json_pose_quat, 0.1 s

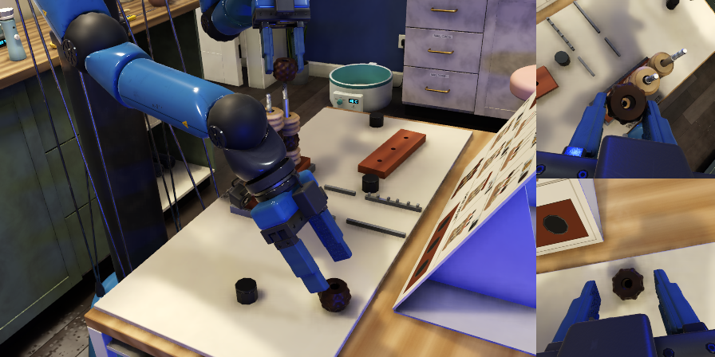R 751 -170 71, 53 14 -84, 26 -97 0, 62. L 463 54 226, 40 -38 -83, -57 -82 10, 42. Base. Camera 1149 -620 559, -64 58 -50, 70 71 -7
{"right": {"position": [0.751, -0.170, 0.071], "rotation": [0.037, -0.951, -0.124, -0.282], "gripper": 0.062}, "left": {"position": [0.463, 0.054, 0.226], "rotation": [0.133, 0.917, -0.271, 0.259], "gripper": 0.042}, "base": [0.000, 0.000, 0.000]}

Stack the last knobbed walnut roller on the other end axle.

{"right": {"position": [0.751, -0.170, 0.072]}, "left": {"position": [0.462, 0.054, 0.221], "gripper": 0.032}}
